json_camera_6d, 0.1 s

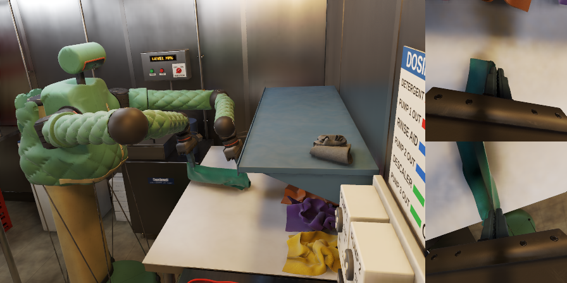R -90 104 1585, 26 91 32, -36 40 -84, 2. L 129 122 1493, 38 89 25, -36 39 -85, 2. Base. Camera 1646, -8 -94 -34
{"right": {"position": [-0.090, 0.104, 1.585], "rotation": [0.893, -0.106, -0.437, -0.364, 0.398, -0.842], "gripper": 0.002}, "left": {"position": [0.129, 0.122, 1.493], "rotation": [0.852, -0.236, -0.467, -0.356, 0.394, -0.847], "gripper": 0.002}, "base": [0.000, 0.000, 0.000]}

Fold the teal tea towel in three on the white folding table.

{"right": {"position": [-0.087, 0.082, 1.582], "rotation": [0.901, -0.116, -0.417, -0.351, 0.370, -0.860], "gripper": 0.000}, "left": {"position": [0.134, 0.099, 1.495], "rotation": [0.846, -0.272, -0.459, -0.349, 0.368, -0.862], "gripper": 0.000}, "base": [0.000, 0.000, 0.000]}
